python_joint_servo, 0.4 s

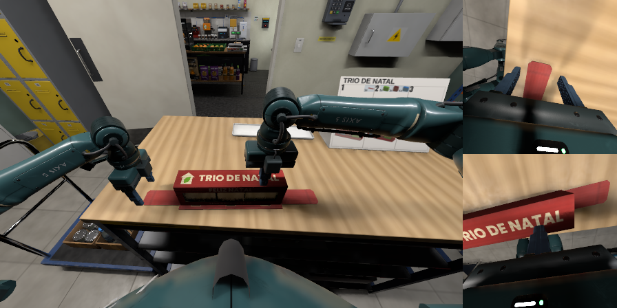R joints 96 33 -90 115 -84 91 -99, 382 -88 112, 0 0 -100, 1 -100 0, 0. L joints 54 58 -53 117 -104 103 -38, 400 268 46, 0 0 -100, 100 1 0, 76. Torso joints 409. Base. Head 0 41. Camera 113 0 445, 75 0 -66, 0 -100 0
right.servo_j([1.676, 0.582, -1.567, 2.005, -1.467, 1.586, -1.727])
right.gripper.move(0.000)
left.servo_j([0.944, 1.012, -0.917, 2.039, -1.815, 1.803, -0.670])
left.gripper.move(0.076)
torso.move(0.409)
base.move(0.000, 0.000, 0.000)
head.move(-0.001, 0.721)

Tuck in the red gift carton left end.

right.servo_j([1.670, 0.582, -1.572, 2.003, -1.473, 1.581, -1.728])
left.servo_j([0.937, 1.013, -0.920, 2.036, -1.822, 1.795, -0.674])
left.gripper.move(0.068)
